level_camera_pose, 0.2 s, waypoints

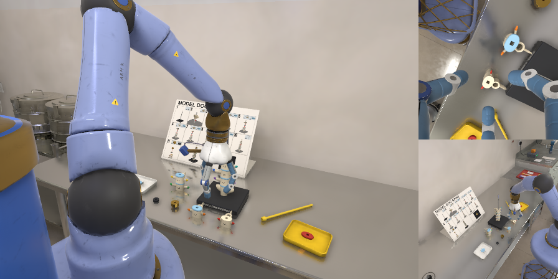R 27 395 652, -2 100 -5, 46 6 89, 58, tips 0 -37 147, 32 19 147, -32 19 147. Base. Camera 525, 1 35 94, 100 -4 0
R507599413498600495546506589058t500500500i500500500m500500500 B500500500

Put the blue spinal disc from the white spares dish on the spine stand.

R485598423500600499541501591058t500499500i501501500
